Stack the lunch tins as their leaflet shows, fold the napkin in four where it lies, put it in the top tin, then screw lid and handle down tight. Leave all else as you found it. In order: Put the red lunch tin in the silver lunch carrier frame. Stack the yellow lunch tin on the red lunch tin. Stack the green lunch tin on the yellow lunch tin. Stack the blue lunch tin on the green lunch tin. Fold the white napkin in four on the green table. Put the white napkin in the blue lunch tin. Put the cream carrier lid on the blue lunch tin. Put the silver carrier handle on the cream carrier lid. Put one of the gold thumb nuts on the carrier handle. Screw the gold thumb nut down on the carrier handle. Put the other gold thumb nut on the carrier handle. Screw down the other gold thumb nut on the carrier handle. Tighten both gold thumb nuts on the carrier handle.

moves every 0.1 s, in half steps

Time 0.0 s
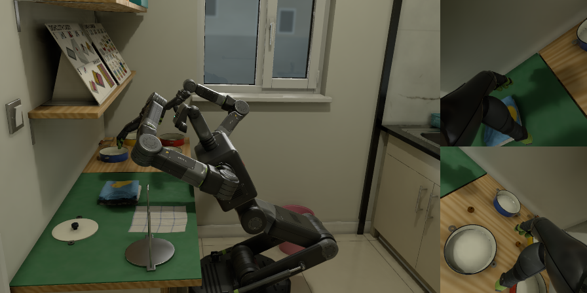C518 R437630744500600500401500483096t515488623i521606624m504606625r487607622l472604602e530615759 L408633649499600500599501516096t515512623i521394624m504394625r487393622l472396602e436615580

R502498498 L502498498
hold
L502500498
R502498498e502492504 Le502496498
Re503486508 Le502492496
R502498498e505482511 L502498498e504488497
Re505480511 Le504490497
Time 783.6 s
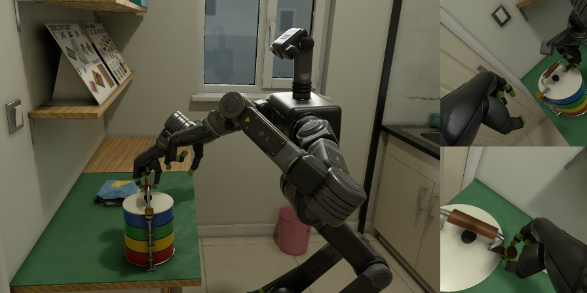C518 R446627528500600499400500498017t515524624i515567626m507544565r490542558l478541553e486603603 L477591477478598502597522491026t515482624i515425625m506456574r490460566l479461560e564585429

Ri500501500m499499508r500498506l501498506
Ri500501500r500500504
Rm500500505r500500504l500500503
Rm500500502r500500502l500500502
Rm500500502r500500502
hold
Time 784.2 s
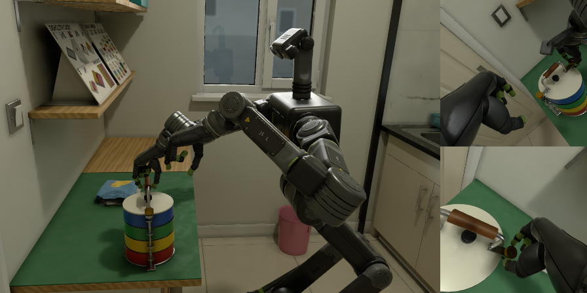C518 R446627528500600499400500498016t515525624i515569626m506543573r490541565l479539559e486603603 L477591477478598502597522491026t515482624i515425625m506456574r490460566l479461560e564585429

Rr500500502l500500501
Rr500499501
Rr500499501
hold
hold
hold
R502498502500498500500
R502498502500496500500
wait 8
Rt500505500i500494500
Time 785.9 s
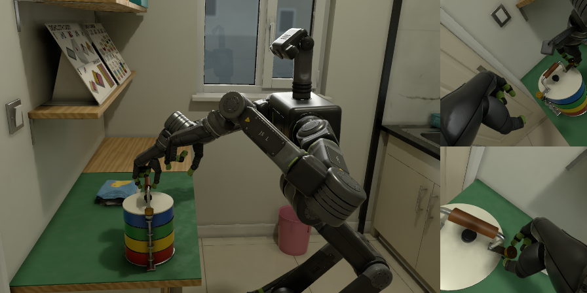C518 R446627528500600500400500496016t515525624i515569626m506543574r490540566l478540559e486603603 L477591477478598502597522491026t515482624i515425625m506456574r490460566l479461560e564585429

hold
Rt500505500i500494500
Rt500500499i501494500
Rt501504499i501495499
Rt501509498i502491497m500500498r500500498l501500498
Rt501514496i502487495m500500497r500500497
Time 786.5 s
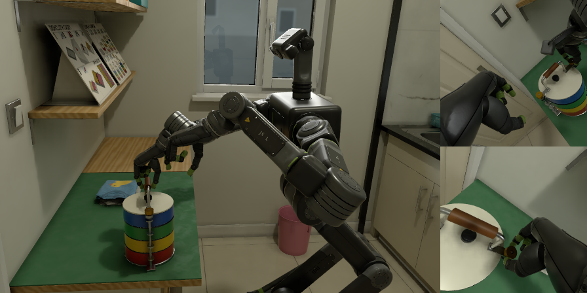C518 R446627528500600500400500496011t515527624i516562626m506543573r490540566l479540559e486603603 L477591477478598502597522491026t515482624i515425625m506456574r490460566l479461560e564585429

Rt501515496m500500497r500500497l501500497
Ri501487496m500500497r500500497
Rm500500497r500500497l500500498
Ri502487496m500500497r500500497l500500498
Rm500500497r500500497l500500498
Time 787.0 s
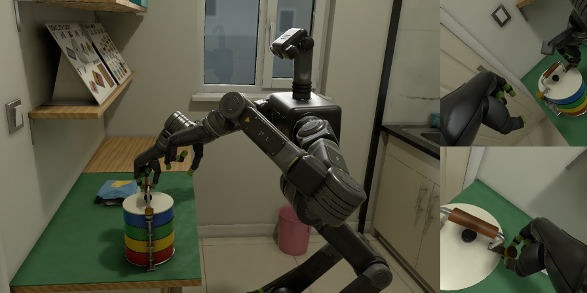C518 R446627528500600500400500496010t515528624i515562625m506543568r490540561l479540555e486603603 L477591477478598502597522491026t515482624i515425625m506456574r490460566l479461560e564585429

hold
Rm500500497r500501497l500501498
hold
hold
Rm500501498r499501499l500501498
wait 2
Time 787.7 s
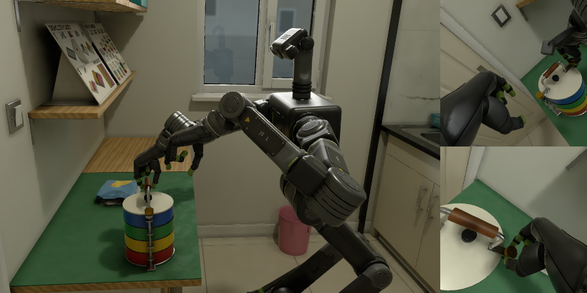C518 R446627528500600500400500496010t515528624i516562626m507545563r490542557l478541551e486603603 L477591477478598502597522491026t515482624i515425625m506456574r490460566l479461560e564585429

Rm500501499r500502499
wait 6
R502496502500504500500
R502496502500512500500
R502496502500520500500
R502496502500522500500
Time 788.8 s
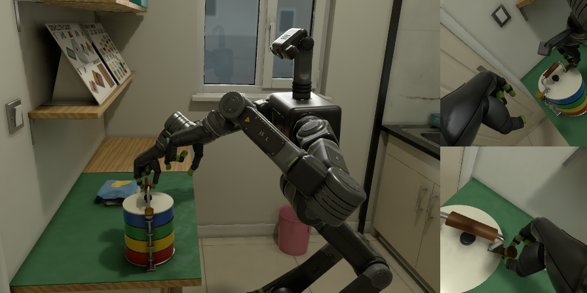C518 R446627528501600500400501504011t514528624i516562626m507545562r490543556l478542551e486603601 L477591477478598502597522491026t515482624i515425625m506456574r490460566l479461560e564585429

R502496502500522500500
R502496502500522502500
R503496504500520502500
R502496504500514500500t506514497
R502498504500510500500
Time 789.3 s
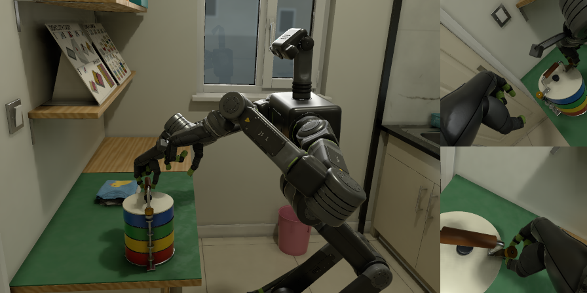C518 R446627528500600499402500521011t512528624i516562626m507545562r490543556l478542551e487602597 L477591477478598502597522491026t515482624i515425625m506456574r490460566l479461560e564585429

R502498502500500500500
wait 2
Rt507515496
hold
Rt507513497i501489497
Rt503505499i500495499
Rt500499500i500501500
Rt500499500
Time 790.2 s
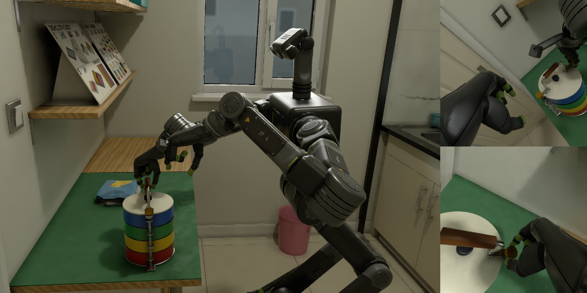C518 R446627528500600499402500520013t511527624i516563626m507545562r490543556l478542551e487602597 L477591477478598502597522491026t515482624i515425625m506456574r490460566l479461560e564585429

Rt500498500i500502500
Rt501498500i500502500
Rt500496500i500504500
Rt501497500i500504500m500500501r500499501l500500501
Rt502500500m500499505r500498503l500499504
Ri499501500m500498507r500499503l501497504
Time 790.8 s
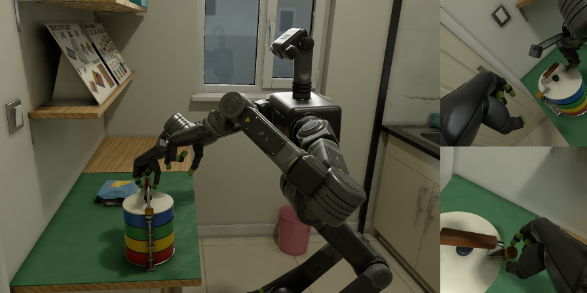C518 R446627528500600500402500521019t513523624i516569626m507545566r490542558l478541553e487602597 L477591477478598502597522491026t515482624i515425625m506456574r490460566l479461560e564585429

Rt502502500m500498508r500499506l501498505
Rm500500506l500500503
Rm500500504l500500503
Rr500500502
Rt501500500m500500502r500500502l500500502
Rr500500502
hold
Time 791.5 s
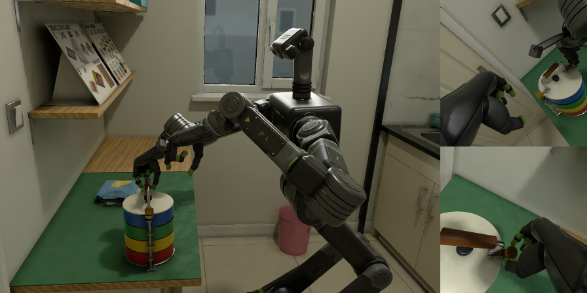C518 R446627528500600499402500521017t515525624i515569626m507543574r490541565l478539559e487602597 L477591477478598502597522491026t515482624i515425625m506456574r490460566l479461560e564585429

Rr500499501l501500501
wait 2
R502496502500494500500
R502496502500488500500e492490513
R502496504500482502500e487482525
R503496504500474502500e486476533
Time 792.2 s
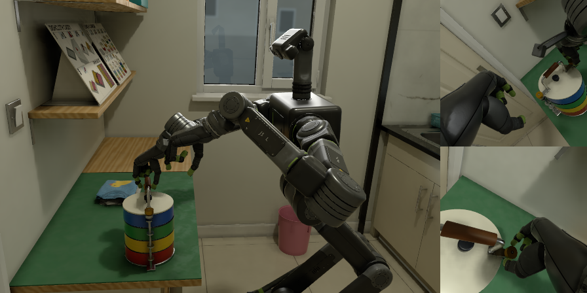C518 R446627528500600500401500513017t515525624i515569626m507543574r490540566l479539560e486600600 L477591477478598502597522491026t515482624i515425625m506456574r490460566l479461560e564586429

R503496504500468500500e486476537
R504496502500464500500
R504498502498462500500
R504496502498462500500
R502496504500462500500
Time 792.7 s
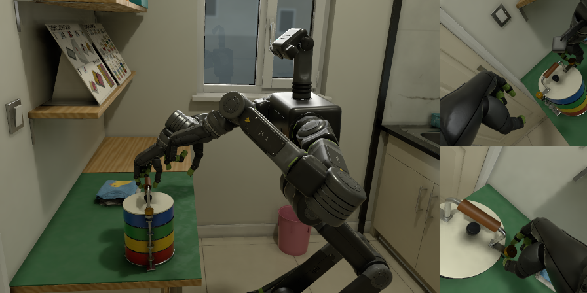C518 R446626528499600499402499482017t515525624i515569626m507543574r490540566l479539560e483598609 L477591477478598502597522491026t515482624i515425625m506456574r490460566l479461560e564585429

R502496502500462500500
R504496502500466500500
R502496502500470500500
R502496502500476500500
R500498502498484500500e499494512
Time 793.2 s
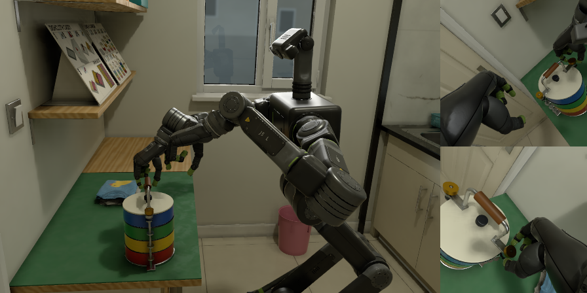C518 R446626528500600500411500454017t515525624i515569626m507543574r490540566l479539560e483599615 L477591477478598502597522491026t515482624i515425625m506456574r490460566l479461560e564585429

hold
R502498502
hold
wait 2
Rt500505500i500493500
hold
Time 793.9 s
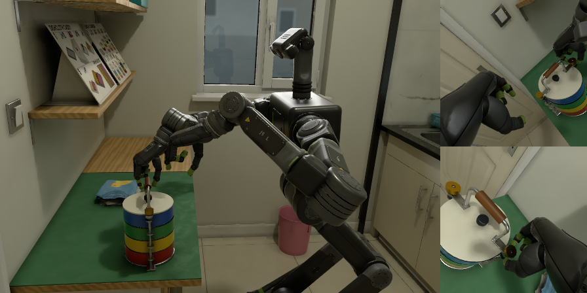C518 R446626528500600499412499452015t515526624i515567626m507543574r490540566l479539560e483598616 L477591477478598502597522491026t515482624i515425625m506456574r490460566l479461560e564585429

Rt500505500i501493499
Rt500505499i501491498
Rt501518495i503479493m500500497r500500498l500500498
Rt503529488i506468486r500500497
Rt504533486i507465483m500500497r500500497l500500497
Rt503530488i506468486m500500497r500500497
Rt504530488i506467485m500500497r500500497l501501498
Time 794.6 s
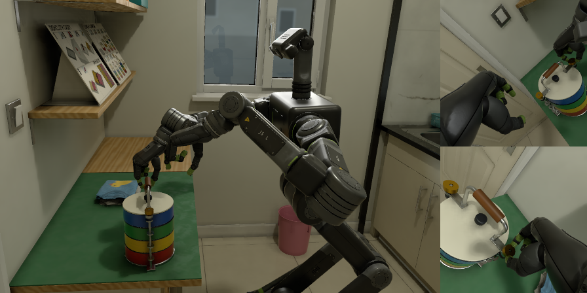C518 R445626529499600499412499452007t513531624i515562625m507544571r490540562l479539557e483598616 L477591477478598502597522491026t515482624i515425625m506456574r490460566l479461560e564585429

Rt506531487i507467484m500500497r500500497l501501498
Rm500500497r500500497l500501498
Rm500500497l500500498
Rm500500497r500501497l500500498
hold
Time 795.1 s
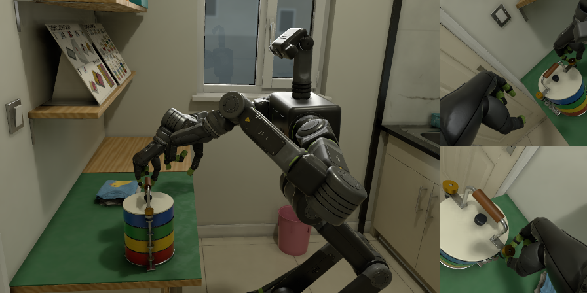C518 R445626529499600499412499453007t513531624i515562625m507544566r490541558l479540553e483598616 L477591477478598502597522491026t515482624i515425625m506456574r490460566l479461560e565585429

Rt507531486m500500497l500501498
hold
Rm500501498r500501499
R502498502500500500500
hold
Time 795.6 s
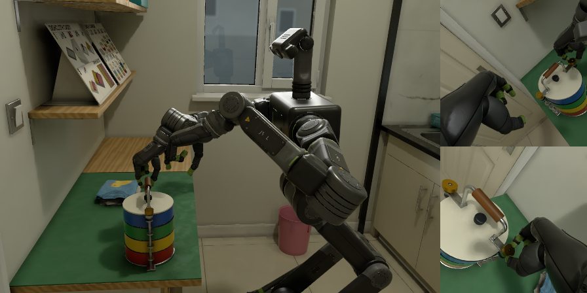C518 R445626530499600500412499453006t513532623i515561625m507545563r490542556l478541551e483598616 L477591477478598502597522491026t515482624i515425625m506456574r490460566l479461560e565585429

Rt508530487r499502499l500501499
hold
Rt506526490i505473488
Rt502511497i502488496r500499500l500499500
Rt499500500i500501500l500499501
Rt500499500
Rt501499500i500501500
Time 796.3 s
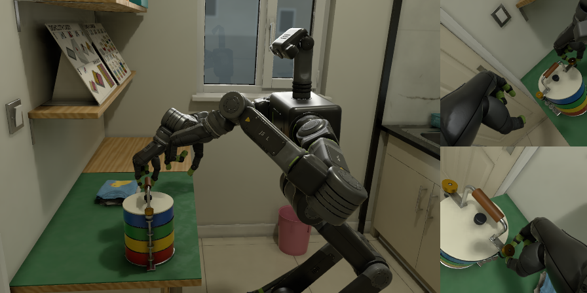C518 R445626529499600500412499453010t513530624i515564626m507545563r490542556l478541551e483598616 L477591477478598502597522491026t515482624i515425625m506456574r490460566l479461560e565585429

Rt501499500i500501500
Rt501496500i500504500m500500501r500500501
Rt502496500i500504499m500500502r500499504l501500501
Rt502496500m499499507l501498505
Rt501499500i500501500m499499509r500499507l500499504
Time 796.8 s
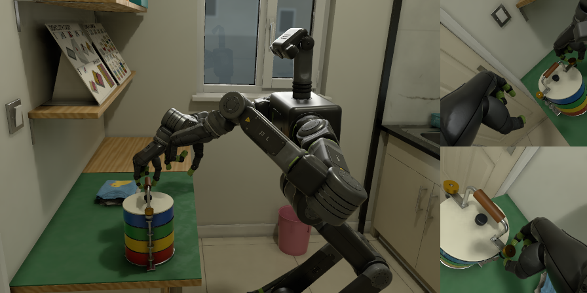C518 R446626529499600500412499452016t515525624i515568625m506544567r490541560l478540554e483598616 L477591477478598502597522491026t515482624i515425625m506456574r490460566l479461560e564585429

R502496502r500499505l500499502
R504496498m500500505r500500504l500500502
R507496493500498500500r500500502
R507496493r500500502
R507496495l501500502
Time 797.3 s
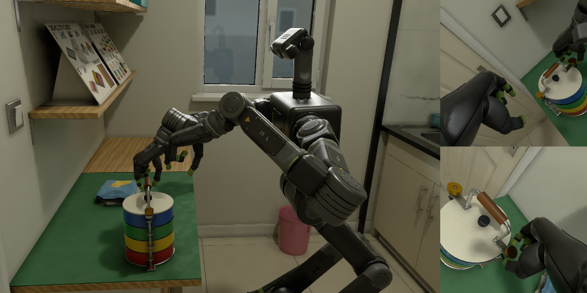C518 R446626528500600500412500452016t515525624i515569625m506543574r490540565l478540557e483598615 L477591477478598502597522491026t515482624i515425625m506456574r490460566l479461560e564585429

hold
hold
Rl500500501
Rl500499501
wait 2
R500498504
R499498506
R499498508
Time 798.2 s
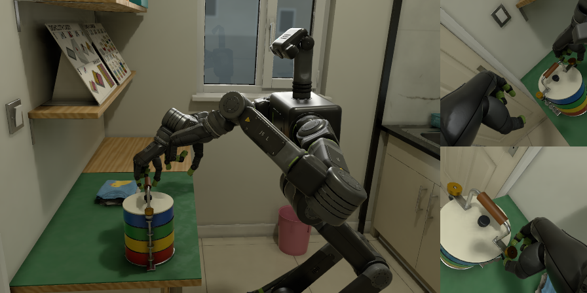C518 R446626527500600500412500452016t515525624i515568625m506543574r490540566l479539560e483598615 L477591477478598502597522491026t515482624i515425625m506456574r490460566l479461560e564585429

R499498506
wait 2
R502498502
hold
Ri500498500
Rt500503501i500495500
Ri500495500
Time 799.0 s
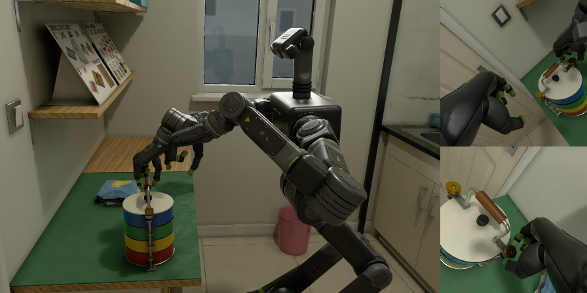C518 R446626528500600500412500452015t515526624i515567626m506543574r490540566l479539560e483598615 L477591477478598502597522491026t515482624i515425625m506456574r490460566l479461560e564585429

Rt500504500i500494500
Ri500497499
Rt501511497i501489497m500500499r500500498l500501499
Rt502518495i503482494m500500497r500500497l501500497
Rt502522493i504478492r500500497l501500497
Rt502521493m500500497r500500497l501501497
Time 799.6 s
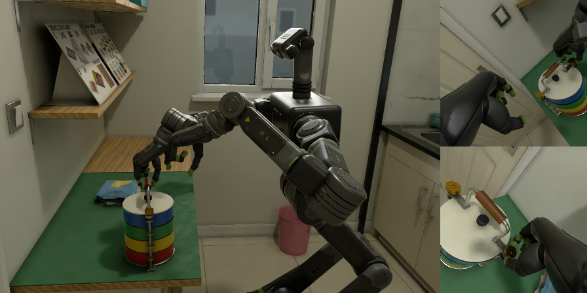C518 R446626528500600500412500452010t515529624i516564625m506544571r490540563l479539557e483598615 L477591477478598502597522491026t515482624i515425625m506456574r490460566l479461560e564585429

Rt502522493i503478492m500500497r500500497l501500497
Rm500500497r500500497l500500498
Rt502517495i503483494m500500497r500500497l500500498
Rt502515496i503484495m500500497r500501497l500500498
Rm500500497l500501498
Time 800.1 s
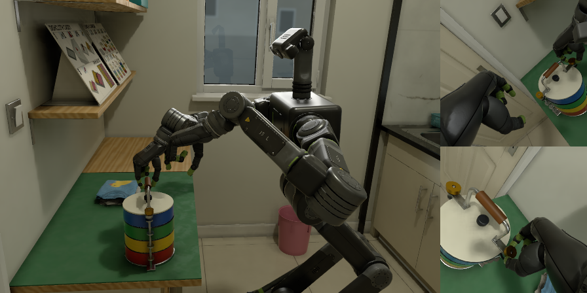C518 R446626528500600500412499452011t515529624i516564625m507544566r490541558l479540553e483598615 L477591477478598502597522491026t515482624i515425625m506456574r490460566l479461560e564585429

Rm500500497r500501498l500501498
Rt501510497i501489497m500500497
R504498502500502500500m500501498r500501499l500501499
R504498502500506500500
R504498502500510500500t501510498i501489497m500501499r499501499l500501499
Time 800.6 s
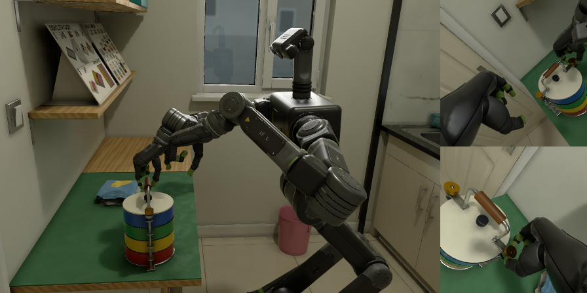C518 R446626528500600500411499454011t515528624i515564626m507545563r490542557l478541551e483598615 L477591477478598502597522491026t515482624i515425625m506456574r490460566l479461560e564585429

R503498504500512500500
R503498504500514500500t501511498i502488497r500501499
R503498504500514500500t501513497i502485496
R502498502500514500500t502515496i503483495r500501500
R502498502500514500500t503517495i503480493
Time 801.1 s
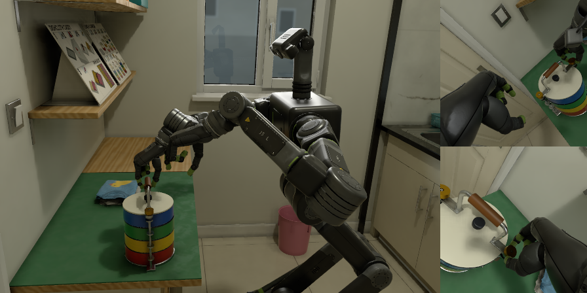C518 R446626528500600500406499465011t514529624i516564626m507545562r490543556l478542551e483598613 L477591477478598502597522491026t515482624i515425625m506456574r490460566l479461560e564585429

R502498502500516500500t503518494i503480493
R504498502500516500500t503519494i503479493
R504498502500514500500t503520493i503479492
R502498502500514500500i504478492
R502498502500514500500
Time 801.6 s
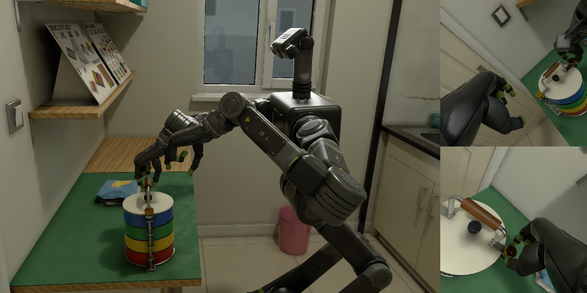C518 R446626528500600500402499478010t513530624i516563625m507545562r490543556l478542551e483598610 L477591477478598502597522491026t515482624i515425625m506456574r490460566l479461560e564585429

R502498502500514500500t505520494
R504498502500514500500
R502498502500514500500
R502498502500516500500
R502498502500516500500
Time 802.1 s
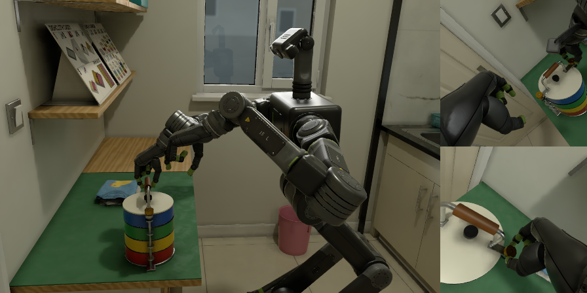C518 R446626528500600500401499489009t512530624i517563626m507545562r490543556l478542551e484598607 L477591477478598502597522491026t515482624i515425625m506456574r490460566l479461560e564585429

R504498502500514500500t507520493e500490486
R504498502500514500500
R504498502500516500500e499484488
R502498500500516500500
R502498500500514500500t509520494e500480486
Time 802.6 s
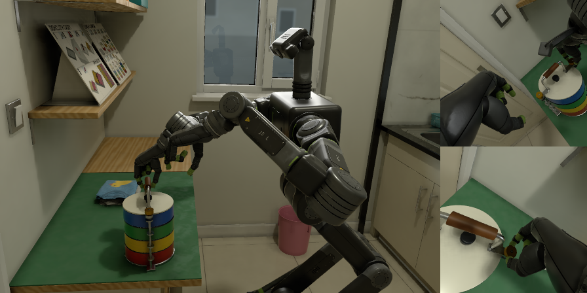C518 R446626528499600500400499504009t512530624i517563626m507545562r490543556l478542551e484595605 L477591477478598502597522491026t515482624i515425625m506456574r490460566l479461560e564585429

R502498500500514500500
R502498502500516500500e497480488
R504498502500516500500
R504498502500512500500t510520493e499484490
hold
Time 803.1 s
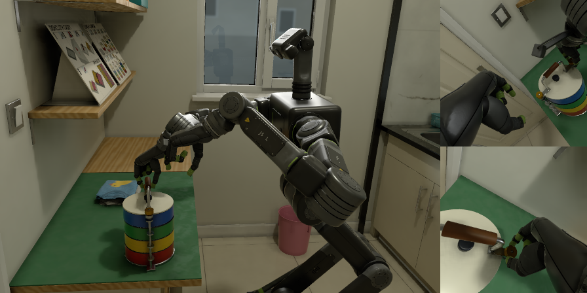C518 R446626528499600500401499515009t512530624i517563626m507545562r490543556l478542551e483591602 L477591477478598502597522491026t515482624i515425625m506456574r490460566l479461560e564585429

R504498502500504500500
Rt511520493
hold
hold
hold
Rt512520493i501479492
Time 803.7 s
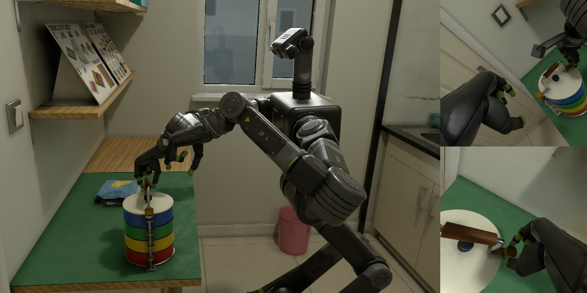C518 R446626528499600500401499516009t513530624i517563626m507545562r490543556l478542551e483591602 L477591477478598502597522491026t515482624i515425625m506456574r490460566l479461560e564585429

hold
hold
Ri503480493
hold
hold
hold
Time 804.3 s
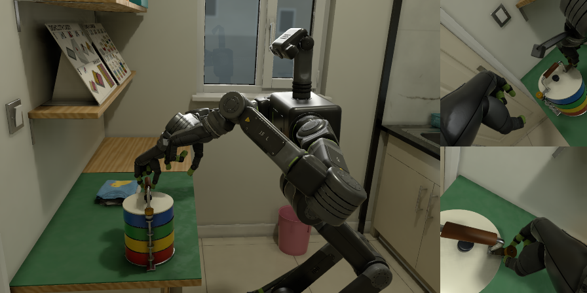C518 R446626528499600500401499516009t517530624i515563625m507545562r490543556l478542551e483591602 L477591477478598502597522491026t515482624i515425625m506456574r490460566l479461560e564585429

R504496502500498500500t505513496i502488496
R502496502500496500500t500502500i500498500e498488504
R502496502500494500500t500499500i500501500
R502496502500490500500t500498500i500501500e497482510
R502498504500482500500t501498500i500501500
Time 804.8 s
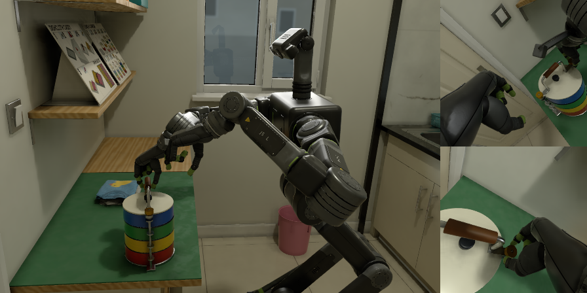C518 R446626528499600500401499511012t516528624i515566626m507545562r490543556l478542551e483589603 L477591477478598502597522491026t515482624i515425625m506456574r490460566l479461560e564585429

R502498504500472500500t500497500i500501500
R502500504498466500500t500497500i500502500
R500496502498462500500t500498500
R500496502500460500500m500499502r500499502l500499501
R502498502500462500500t499500500m500499506r500497503l500499503
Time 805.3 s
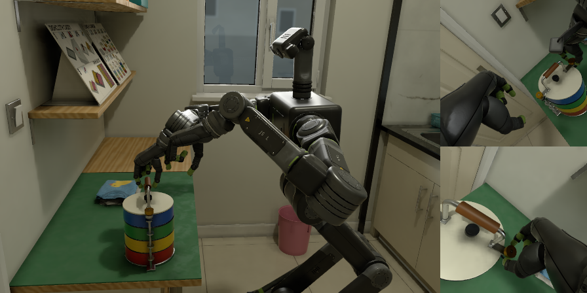C518 R446626528499600500402499481016t516525624i515568626m507545563r490543556l478541551e481589611 L477591477478598502597522491026t515482624i515425625m506456574r490460566l479461560e564585429

R502498502500466500500r500498506l501498506
R502498502498470500500m500499504r500499504l500500504e497498522
R502498502498482500500m500498504r500500503l500500502
Rm500499504r500500502l500500502
Rm500500502r500500502
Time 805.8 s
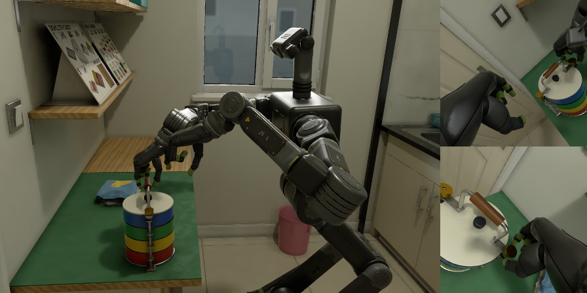C518 R446626528500600500408499461015t515525624i515568626m507542571r490540562l478540556e481589616 L477591477478598502597522491026t515482624i515425625m506456574r490460566l479461560e565585429

R502498502500500500500m500500502r500500502
Rm500500502r500500502l500500502
Rr500500502
Rt499505500i500493499m499502502l501499502
R502496502l501499501
Rt500505500i501494500
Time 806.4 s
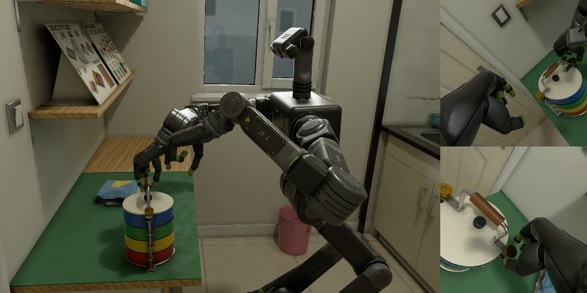C518 R446626528500600500408500461012t515528625i515566626m506544574r490540566l479539560e481589616 L477591477478598502597522491026t515482624i515425625m506456574r490460566l479461560e565585429

Rt501505499i501494499
Rt502515496i503484495m500500498r500500498l500500498
Rt503524491i504475490m500500497r500500497
Rt503526490i504473489m500500497l501500497
Rt503527490i504473489m500500497r500500497
R502496502t502520494i502480493m500500497r500500497l501501497
